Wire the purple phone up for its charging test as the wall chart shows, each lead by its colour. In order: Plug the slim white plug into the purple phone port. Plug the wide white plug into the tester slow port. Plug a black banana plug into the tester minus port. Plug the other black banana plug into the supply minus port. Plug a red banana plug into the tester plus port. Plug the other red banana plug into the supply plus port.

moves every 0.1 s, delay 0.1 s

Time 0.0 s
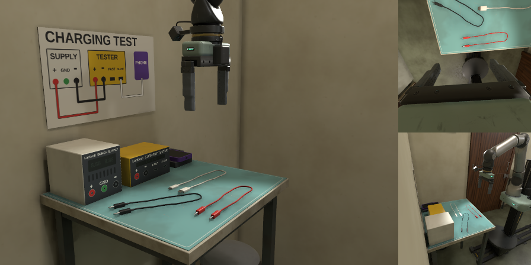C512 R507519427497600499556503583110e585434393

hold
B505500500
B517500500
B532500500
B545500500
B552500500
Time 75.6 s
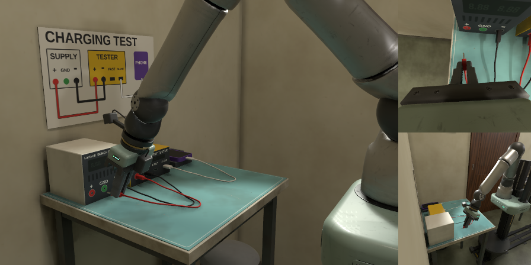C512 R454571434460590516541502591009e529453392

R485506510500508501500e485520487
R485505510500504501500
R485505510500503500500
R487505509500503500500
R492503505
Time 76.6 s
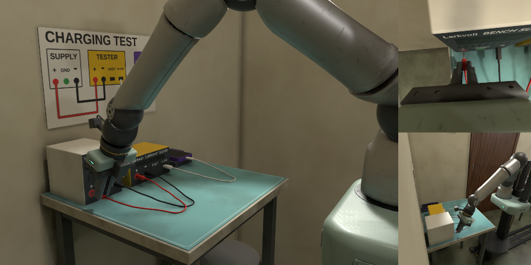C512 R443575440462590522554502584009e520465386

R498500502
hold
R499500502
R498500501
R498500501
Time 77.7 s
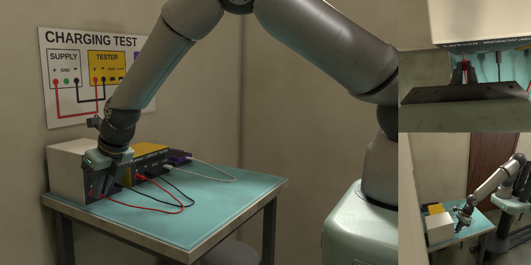C512 R442575441462590522554502584009e519466387

R497499502
R496499502
R496499503
R496499503
R496500503
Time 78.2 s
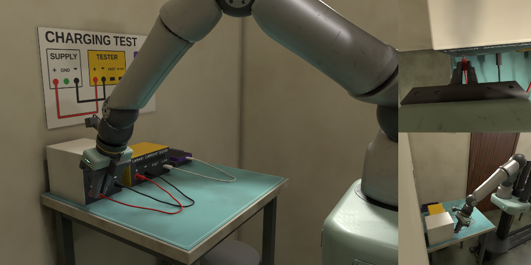C512 R441575442463590522554502584009e519467387

R495500504
R494500504
R493500504
R494500504
R494500504
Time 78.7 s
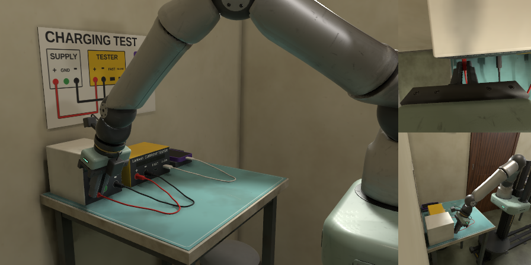C512 R440575443463590522554502584009e518468388

R493501505
hold
hold
R495501504
R497501503
R498500502
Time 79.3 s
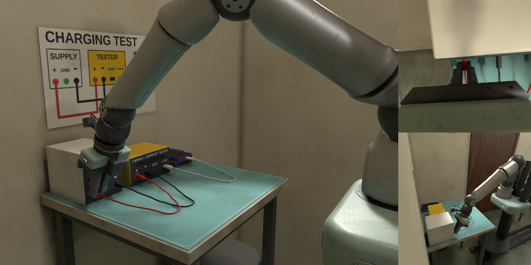C512 R440575443464591521554502584009e518469388

R499500501
R501500500
R502500499
hold
hold
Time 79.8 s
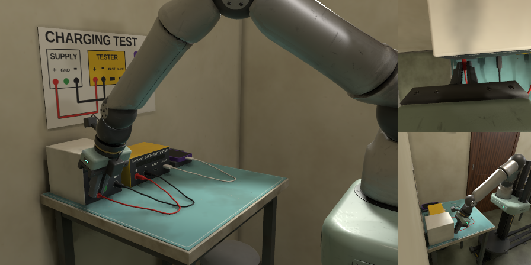C512 R440575443462590522554502584009e518468388

R502500500500500499517
R501500500
hold
hold
hold
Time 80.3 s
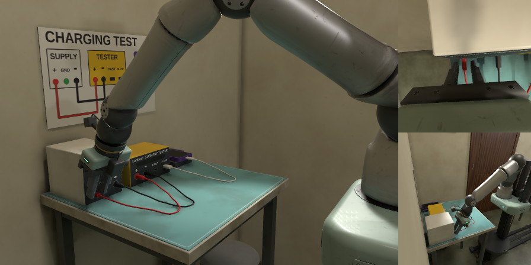C512 R440575443463590522554502584026e518468388

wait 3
R504491497500500500505
R509481495500500500508
R512475492
R514475492499500498510
R518474491497500496500
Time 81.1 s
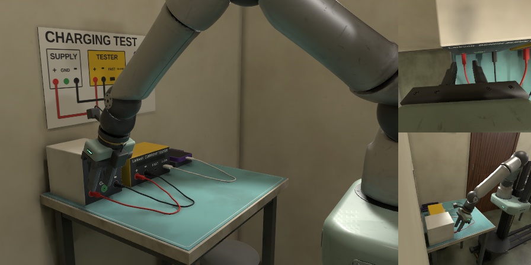C512 R443568441462590522554502584034e522462385

R522472493497500496511
R525472494497500495500
R526473496496500494510
R529474499496501494500e520482497
R532475501497500495509
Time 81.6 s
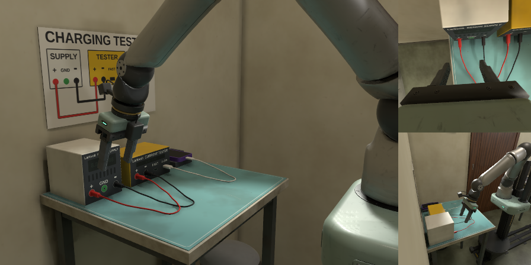C512 R455553437470594517554503584065e533451383

R531477502497500495500
R530480505497500495506
R527485504497500495500
R523488503498500496500
R513493503
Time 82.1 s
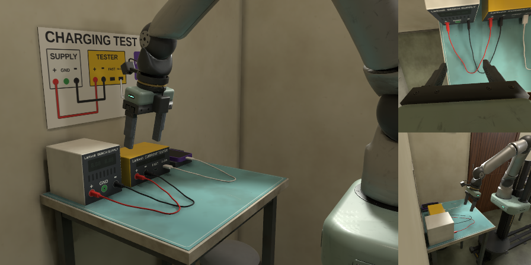C512 R472541438478597511555503584080e545441384

hold
hold
hold
hold
R500500500499500500500
hold
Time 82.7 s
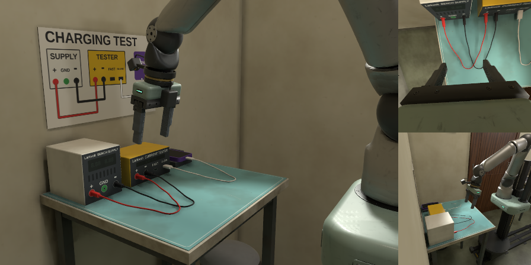C512 R475539439480597511555502584080e547439385

hold
hold
hold
hold
hold
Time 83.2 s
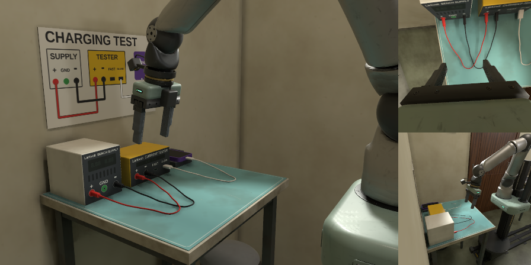C512 R475539439480597510555503584080e547439385

hold
hold
hold
hold
hold
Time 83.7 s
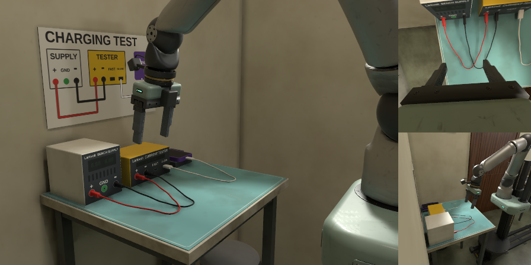C512 R475539439480597510555503584080e547439385

done
